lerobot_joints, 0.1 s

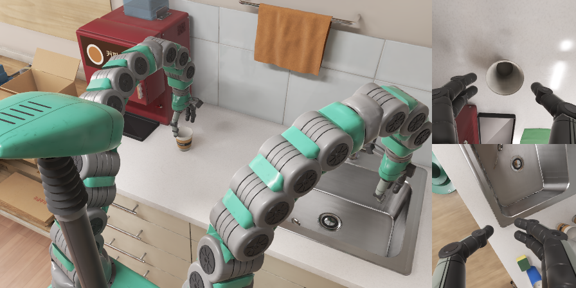R joints 29 6 -1 16 4 30 -14, 548 -459 1170, 16 -4 -99, 96 -24 17, 32, tips 0 -25 146, 12 24 146, -12 24 146. L joints -11 11 13 15 -21 28 5, 652 287 1017, 0 0 -100, -99 -11 0, 86, tips 0 52 146, 12 -51 147, -12 -51 147. Camera -336 -496 1950, 65 42 -63, 54 -84 1
{"right_j1.pos": 28.9, "right_j2.pos": 5.8, "right_j3.pos": -0.7, "right_j4.pos": 15.7, "right_j5.pos": 3.8, "right_j6.pos": 30.1, "right_j7.pos": -13.9, "right_grip.pos": 25, "right_thumb_x.pos": 0.0, "right_thumb_y.pos": -24.9, "right_thumb_z.pos": 145.6, "right_index_x.pos": 11.5, "right_index_y.pos": 23.7, "right_index_z.pos": 146.5, "right_middle_x.pos": -11.5, "right_middle_y.pos": 23.7, "right_middle_z.pos": 146.5, "left_j1.pos": -10.7, "left_j2.pos": 10.6, "left_j3.pos": 12.7, "left_j4.pos": 15.1, "left_j5.pos": -21.5, "left_j6.pos": 28.5, "left_j7.pos": 4.6, "left_grip.pos": 68, "left_thumb_x.pos": 0.0, "left_thumb_y.pos": 52.2, "left_thumb_z.pos": 145.5, "left_index_x.pos": 11.5, "left_index_y.pos": -50.5, "left_index_z.pos": 146.7, "left_middle_x.pos": -11.5, "left_middle_y.pos": -50.7, "left_middle_z.pos": 146.8}

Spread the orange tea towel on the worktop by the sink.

{"right_j1.pos": 28.9, "right_j2.pos": 5.8, "right_j3.pos": -0.7, "right_j4.pos": 15.7, "right_j5.pos": 3.8, "right_j6.pos": 30.1, "right_j7.pos": -13.9, "right_grip.pos": 25, "right_thumb_x.pos": 0.0, "right_thumb_y.pos": -24.9, "right_thumb_z.pos": 145.7, "right_index_x.pos": 11.5, "right_index_y.pos": 23.5, "right_index_z.pos": 146.2, "right_middle_x.pos": -11.5, "right_middle_y.pos": 23.5, "right_middle_z.pos": 146.2, "left_j1.pos": -10.9, "left_j2.pos": 10.6, "left_j3.pos": 12.5, "left_j4.pos": 14.7, "left_j5.pos": -21.2, "left_j6.pos": 29.0, "left_j7.pos": 4.4, "left_grip.pos": 69, "left_thumb_x.pos": 0.0, "left_thumb_y.pos": 52.7, "left_thumb_z.pos": 145.4, "left_index_x.pos": 11.5, "left_index_y.pos": -50.8, "left_index_z.pos": 146.7, "left_middle_x.pos": -11.5, "left_middle_y.pos": -51.0, "left_middle_z.pos": 146.7}
